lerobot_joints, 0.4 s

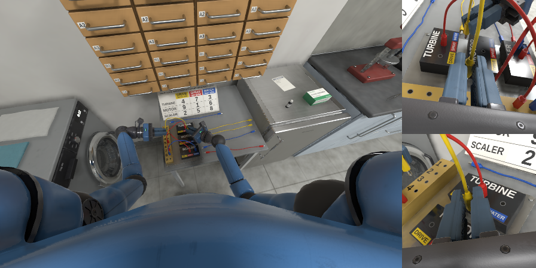R joints -18 -1 93 53 -40 121, 545 56 84, 58 73 -35, 78 -62 0, 12. L joints 25 15 75 73 -104 86, 522 194 105, 16 -94 -29, -99 -17 0, 12. Torso joints 624. Base. Camera 97 -3 794, 50 -2 -86, -4 -100 0
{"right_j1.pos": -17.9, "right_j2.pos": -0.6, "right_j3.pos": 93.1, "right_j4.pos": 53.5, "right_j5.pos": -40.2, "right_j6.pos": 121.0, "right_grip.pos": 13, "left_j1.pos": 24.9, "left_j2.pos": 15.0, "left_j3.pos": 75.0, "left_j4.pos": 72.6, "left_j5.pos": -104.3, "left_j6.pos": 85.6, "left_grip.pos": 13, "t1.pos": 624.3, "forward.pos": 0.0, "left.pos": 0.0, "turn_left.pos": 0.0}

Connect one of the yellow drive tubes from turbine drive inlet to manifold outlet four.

{"right_j1.pos": -23.2, "right_j2.pos": 5.2, "right_j3.pos": 82.7, "right_j4.pos": 58.8, "right_j5.pos": -30.6, "right_j6.pos": 116.0, "right_grip.pos": 0, "left_j1.pos": 26.7, "left_j2.pos": 15.4, "left_j3.pos": 67.1, "left_j4.pos": 73.2, "left_j5.pos": -103.8, "left_j6.pos": 78.6, "left_grip.pos": 0, "t1.pos": 624.3, "forward.pos": 0.1, "left.pos": 0.0, "turn_left.pos": 0.0}
